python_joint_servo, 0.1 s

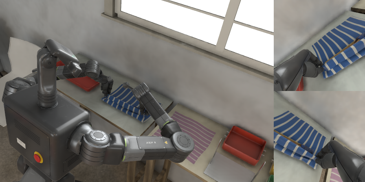R joints 82 44 -71 116 54 -88 69, 505 -144 832, -11 5 -99, 99 -1 -12, 0, tips 15 40 125, 20 51 126, 4 48 126, -12 47 121, -28 49 109. L joints 70 35 -59 114 45 -95 63, 507 112 817, -12 -5 -99, -99 1 12, 0, tips 17 -40 125, 22 -52 126, 3 -44 124, -13 -47 122, -27 -49 110. Torso joints 179. Base. Camera -319 -608 1757, 65 41 -64, 58 -81 7
right.servo_j([1.436, 0.774, -1.240, 2.030, 0.944, -1.529, 1.201])
right.gripper.move(0.000)
right.move_thumb(0.015, 0.040, 0.125)
right.move_index(0.020, 0.051, 0.126)
right.move_middle(0.004, 0.048, 0.126)
right.move_ring(-0.012, 0.047, 0.121)
right.move_little(-0.028, 0.049, 0.109)
left.servo_j([1.226, 0.615, -1.028, 1.992, 0.790, -1.665, 1.105])
left.gripper.move(0.000)
left.move_thumb(0.017, -0.040, 0.125)
left.move_index(0.022, -0.052, 0.126)
left.move_middle(0.003, -0.044, 0.124)
left.move_ring(-0.013, -0.047, 0.122)
left.move_little(-0.027, -0.049, 0.110)
torso.move(0.179)
base.move(0.000, 0.000, 0.000)

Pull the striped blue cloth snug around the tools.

right.servo_j([1.458, 0.750, -1.227, 1.968, 1.016, -1.555, 1.160])
right.move_thumb(0.019, 0.069, 0.111)
right.move_index(0.019, 0.032, 0.118)
right.move_middle(0.005, 0.038, 0.121)
left.servo_j([1.253, 0.593, -1.015, 1.931, 0.850, -1.691, 1.072])
left.move_thumb(0.018, -0.070, 0.110)
left.move_index(0.020, -0.033, 0.118)
left.move_middle(0.005, -0.039, 0.121)
